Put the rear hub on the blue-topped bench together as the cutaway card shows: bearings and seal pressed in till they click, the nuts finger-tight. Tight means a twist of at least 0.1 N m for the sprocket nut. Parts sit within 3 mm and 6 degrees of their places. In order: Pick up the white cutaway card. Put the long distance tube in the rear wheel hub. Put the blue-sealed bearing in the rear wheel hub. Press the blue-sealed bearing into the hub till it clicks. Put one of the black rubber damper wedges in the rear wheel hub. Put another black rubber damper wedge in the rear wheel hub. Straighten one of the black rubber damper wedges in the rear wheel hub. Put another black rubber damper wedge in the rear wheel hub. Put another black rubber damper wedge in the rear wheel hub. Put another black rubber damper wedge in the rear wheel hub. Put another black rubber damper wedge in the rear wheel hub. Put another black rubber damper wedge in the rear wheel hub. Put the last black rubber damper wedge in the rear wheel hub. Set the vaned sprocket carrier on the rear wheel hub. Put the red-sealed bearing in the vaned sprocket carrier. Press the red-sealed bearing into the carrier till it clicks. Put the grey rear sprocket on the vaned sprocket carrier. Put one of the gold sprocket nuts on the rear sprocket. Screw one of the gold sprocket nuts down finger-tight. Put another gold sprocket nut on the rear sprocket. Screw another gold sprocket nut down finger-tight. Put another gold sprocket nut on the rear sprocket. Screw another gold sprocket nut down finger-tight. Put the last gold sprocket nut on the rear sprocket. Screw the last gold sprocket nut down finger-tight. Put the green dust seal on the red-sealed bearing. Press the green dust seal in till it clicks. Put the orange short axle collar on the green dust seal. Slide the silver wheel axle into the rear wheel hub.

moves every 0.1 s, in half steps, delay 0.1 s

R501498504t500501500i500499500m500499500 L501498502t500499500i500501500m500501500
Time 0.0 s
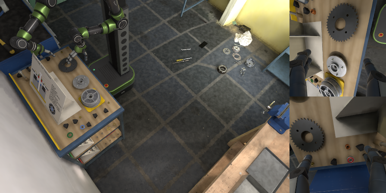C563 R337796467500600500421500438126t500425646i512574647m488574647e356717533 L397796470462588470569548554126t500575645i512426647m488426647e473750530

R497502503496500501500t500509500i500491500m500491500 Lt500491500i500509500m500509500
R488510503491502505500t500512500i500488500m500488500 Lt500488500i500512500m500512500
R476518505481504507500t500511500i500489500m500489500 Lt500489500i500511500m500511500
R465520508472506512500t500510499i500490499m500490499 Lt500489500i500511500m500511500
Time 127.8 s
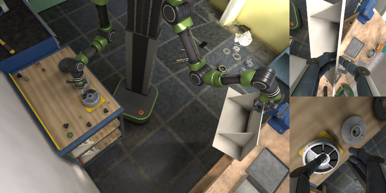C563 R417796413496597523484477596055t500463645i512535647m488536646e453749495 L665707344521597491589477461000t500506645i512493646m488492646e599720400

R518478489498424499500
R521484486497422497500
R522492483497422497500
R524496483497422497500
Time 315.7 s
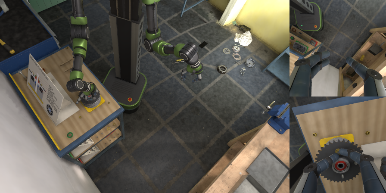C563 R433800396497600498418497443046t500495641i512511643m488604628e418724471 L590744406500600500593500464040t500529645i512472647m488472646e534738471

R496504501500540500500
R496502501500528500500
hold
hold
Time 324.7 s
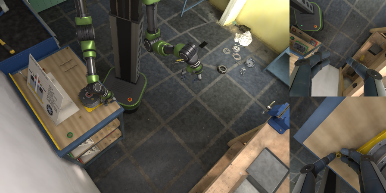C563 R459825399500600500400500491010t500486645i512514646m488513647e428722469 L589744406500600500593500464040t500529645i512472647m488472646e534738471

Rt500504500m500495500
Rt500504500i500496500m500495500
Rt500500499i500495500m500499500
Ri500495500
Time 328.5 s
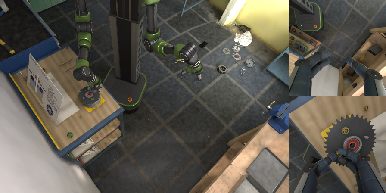C563 R436800410486599498405486470001t500491645i512510646m488507647e420735492 L589744406500600500593500464040t500529645i512472647m488472646e534738471

Rt500505498m500494497
Rt500506498i500493497m500493497
hold
R499500502t500505499i500495498m500495498
R499496502498500501500t500502499i500498499m500498499
R496490501497500503500t500499500i500501500m500501500
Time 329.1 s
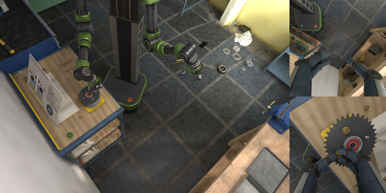C563 R436800410486599498405486470001t500490645i512509646m488507647e420735492 L589744406500600500593500464040t500529645i512472647m488472646e534738471

R492488500495500504500t500498500i500502500m500502500
R489488499t500497500i500504500m500504500
R485492498496500501500t500497499i500505500m500505500
R479496498t500488499i500512500m500514500
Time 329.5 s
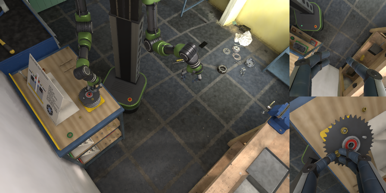C563 R435798410485599496406484471008t500486646i512512646m488510647e419736493 L590744406500600500593500464040t500529645i512472647m488472646e534738471

R457500508t500479499i500519500m500520500
R438502515t500474498i500520500m500522500
R449502510t500477498
R476502496t500486498
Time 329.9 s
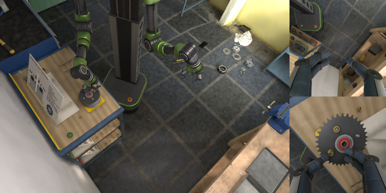C563 R429798410485599495406484471046t500465645i512528647m488527647e418736495 L590744406500600500593500464040t500529645i512472647m488472646e534738471

R505500488t500500501
R518500489t500508502
R519498486t500511502
R511496480t500510501
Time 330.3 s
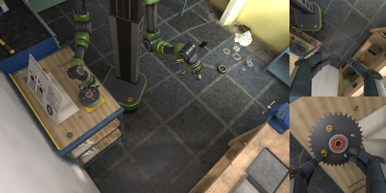C563 R427799409484599495406484471063t500455645i512535646m488536647e418736493 L589744406500600500593500464040t500529645i512472647m488472646e534738471

R497498480t500509500
R486500481t500508500
R488500479
R500500484t500508499
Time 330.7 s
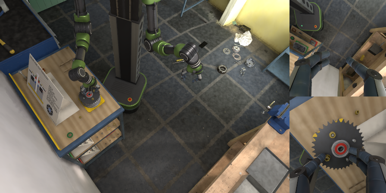C563 R428798405485599495406484471057t500461646i512535646m488536647e418734489 L590744406500600500593500464040t500529645i512472647m488472646e534738471

R520500513
R531498543t500500499
R501498554t500496500
R462498544t500495500
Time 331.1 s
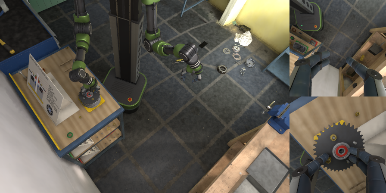C563 R431799407484599495406483471051t500467645i512535646m488536647e419735493 L589744406500600500593500464040t500529645i512472647m488472646e534738471

R457500518
R478500496
R504500486
R517500485
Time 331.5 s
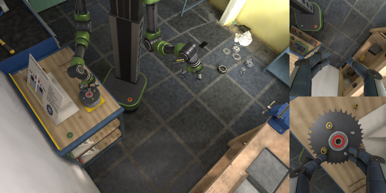C563 R426799411485599495406484471056t500462645i512535646m488536647e417736495 L589744407500600500593500464040t500529645i512472647m488472646e534738471

R517498481t500502501
R512498476
R499498473
R487500477t500505500
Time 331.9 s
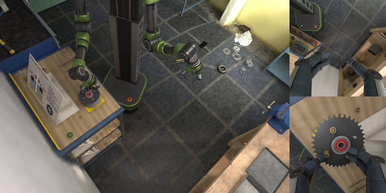C563 R429798408484599495406484470059t500459646i512535646m488536647e418735492 L590744406500600500593500464040t500529645i512472647m488472646e534738471

R489498476t500506500
R500498484t500507499
R520498513t500507499
R531498543t500502499
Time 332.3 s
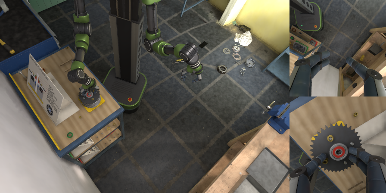C563 R428799403484599495406484471054t500464646i512535646m488536647e418733488 L589744406500600500593500464040t500529645i512472647m488472646e534738471

R503498553t500499500
R464500543t500497500
R457500518
R476500496
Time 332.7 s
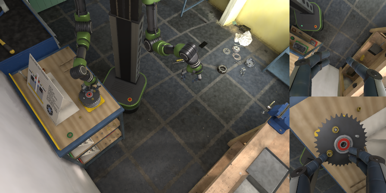C563 R429798410484599494406483471054t500464645i512535646m488536647e418736495 L590744406500600500593500464040t500529645i512472647m488472646e534738471

R504500486
R517500485
R517498481
R511496474t500501500
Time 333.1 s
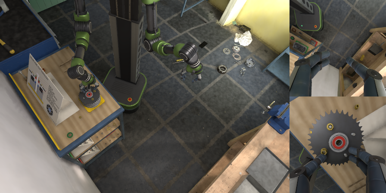C563 R427799410485599496406484470057t500462645i512535646m488536647e418735493 L589744406500600500593500464040t500529645i512472647m488472646e534738471

R501498473
R489500476t500505500
R490500478t500506500
R500498484t500507500
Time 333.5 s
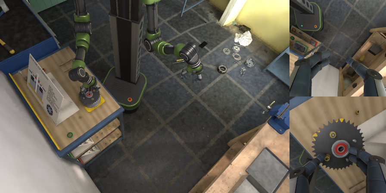C563 R429799405484599495406484470059t500459645i512535646m488536647e418734489 L590744406500600500593500464040t500529645i512472647m488472646e534738471

R520498513
R533496543t500501500
R503498555t500498500
R464500543
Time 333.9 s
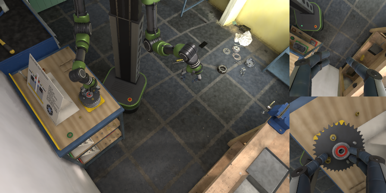C563 R431799407484599495406484471053t500466645i512535646m488536647e419735493 L589744406500600500593500464040t500529645i512472647m488472646e534738471

R455500517
R476500496
R504500486
R517500485
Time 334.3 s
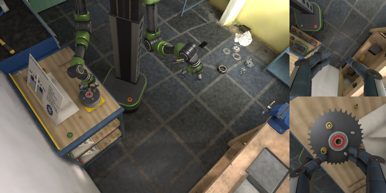C563 R426799411485599495406484471056t500462646i512535646m488536647e417736495 L589744406500600500593500464040t500529645i512472647m488472646e534738471

R517498481
R511498474
R499498473t500503500
R489500476t500505500
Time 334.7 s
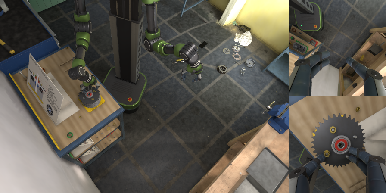C563 R429799408485599495406484470059t500459646i512535646m488536647e418734491 L590744407500600500593500464040t500529645i512472647m488472646e534738471

R489498476t500506500
R499498482t500507499
R520498511t500507499
R531498543t500502500
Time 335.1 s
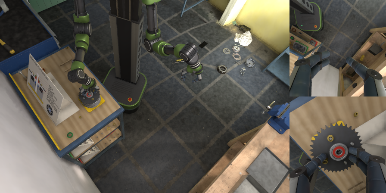C563 R428799403484599495406484471055t500463646i512535646m488536647e418733488 L589744406500600500593500464040t500529645i512472647m488472646e534738471

R503498555t500498500
R465500545
R457500518t500498500
R478500496
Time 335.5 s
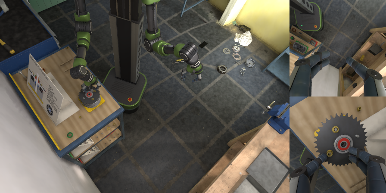C563 R429799410484599494406483471054t500464645i512535646m488536647e418736495 L590744406500600500593500464040t500529645i512472647m488472646e534738471

R504500484
R517500485
R517498481
R511496474
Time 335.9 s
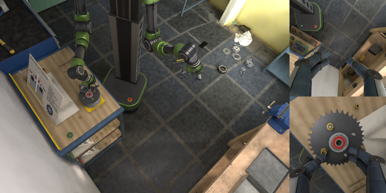C563 R427799410485599496406484470056t500463645i512535646m488536647e418735493 L589744406500600500593500464040t500529645i512472647m488472646e534738471

R500498471
R489498474t500504500
R489498476t500506500
R500498485
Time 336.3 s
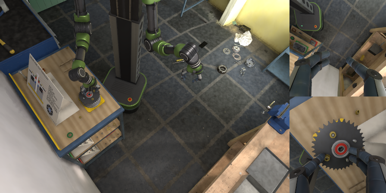C563 R429799405484599495406484470059t500459646i512535646m488536647e418734489 L590744406500600500593500464040t500529645i512472647m488472646e534738471

R521498515t500504500
R537498542t500501500
R533498543t500499500
hold
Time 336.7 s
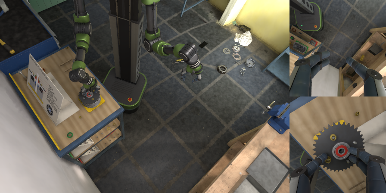C563 R432799407484599495406484471054t500465646i512535646m488536647e419735492 L589744406500600500593500464040t500529645i512472647m488472646e534738471

R504500507
Rt500499500
hold
hold
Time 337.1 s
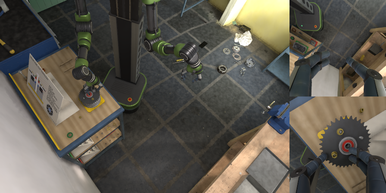C563 R433799409484599495406483471055t500464646i512535646m488536647e419735493 L590744406500600500593500464040t500529645i512472647m488472646e534738471

hold
hold
hold
R469498515
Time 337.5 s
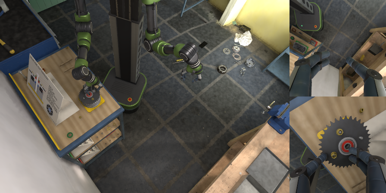C563 R433799409484599495406484471055t500463646i512535646m488536647e419735493 L589744406500600500593500464040t500529645i512472647m488472646e534738471

R442498525
R447498517
R477498500
R505498488
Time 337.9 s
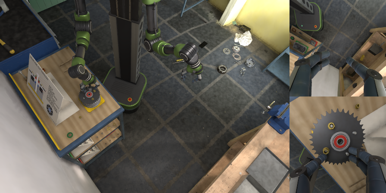C563 R426799412485599495406484471055t500463646i512535646m488536647e417736496 L589744406500600500593500464040t500529645i512472647m488472646e534738471

R519498486
R518500482
R511498478
R497498476t500502500
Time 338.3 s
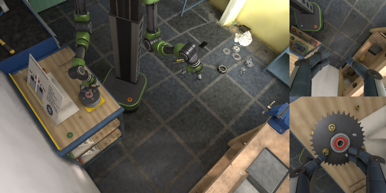C563 R428799409484599495406484470057t500461646i512535646m488536647e418735492 L590744406500600500593500464040t500529645i512472647m488472646e534738471

R489498476
R489498476t500505499
R499498482t500507499
R518500512t500508499
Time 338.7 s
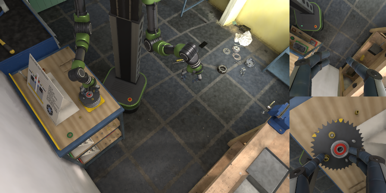C563 R428799405485599495406484470060t500458646i512535646m488536647e418734489 L590744406500600500593500464040t500529645i512472647m488472646e534738471

R530500541t500507500
R501500554
R463498546t500502500
R457498518t500498500
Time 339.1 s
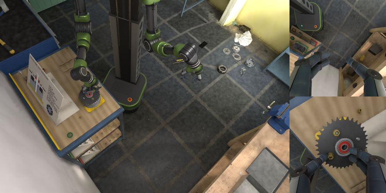C563 R431799409484599495406483471052t500467645i512535646m488536647e419736493 L589744406500600500593500464040t500529645i512472647m488472646e534738471

R478500496t500497500
R504500484
R517500485
R518498484t500498500
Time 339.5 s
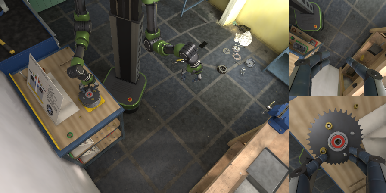C563 R426799411485599495406484471054t500464645i512535646m488536647e417736494 L589744406500600500593500464040t500529645i512472647m488472646e534738471

R514498477
R503498472498502501500
R490498474
R490498474t500504500
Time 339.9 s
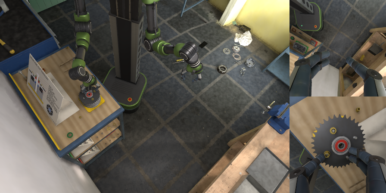C563 R429799408484599495406484470060t500459645i512535646m488536647e418735491 L590744407500600500593500464040t500529645i512472647m488472646e534738471

R499498482t500506500
R518500512t500507500
R529498544t500504500
R501498556t500501500
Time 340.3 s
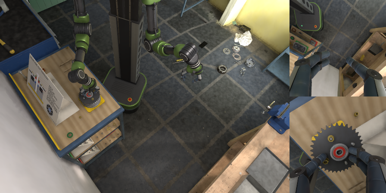C563 R430799405484599495406484471055t500464645i512535646m488536647e419735491 L589744406500600500593500464040t500529645i512472647m488472646e534738471

R465498545t500499500
R457500518
R478500496
R504500484
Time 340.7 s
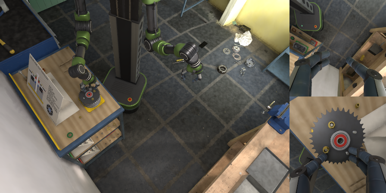C563 R426799412484599495406483471055t500464645i512535646m488536647e417736496 L590744407500600500593500464040t500529645i512472647m488472646e534738471

R517498485
R518498484
R512498478
R501498473
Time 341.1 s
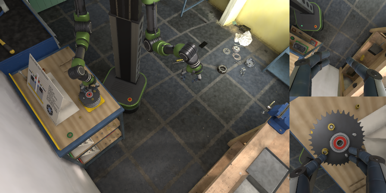C563 R428799410484599496406484470057t500461645i512535646m488536647e418735492 L589744406500600500593500464040t500529645i512472647m488472646e534738471

R490498474
R490498474t500505500
R499498482t500507500
R518500512
